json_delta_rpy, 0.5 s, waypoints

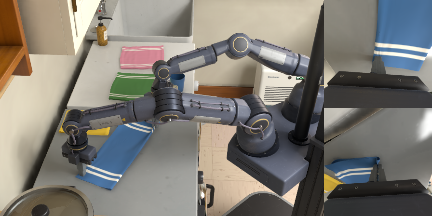R 410 352 20, -13 28 -95, -90 -43 0, 2. L 381 718 14, 0 1 -100, -90 -43 0, 0. Camera -645 1219 1117, 61 -52 -60, -66 -75 -1

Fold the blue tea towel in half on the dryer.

{"right": {"position": {"x": -0.4, "y": 0.3, "z": 5.6}, "rotation": {"roll": 0.0, "pitch": -0.1, "yaw": 0.0}, "grip": 0.22}, "left": {"position": {"x": -0.5, "y": 0.0, "z": 3.6}, "rotation": {"roll": -0.1, "pitch": 0.1, "yaw": 0.0}}}
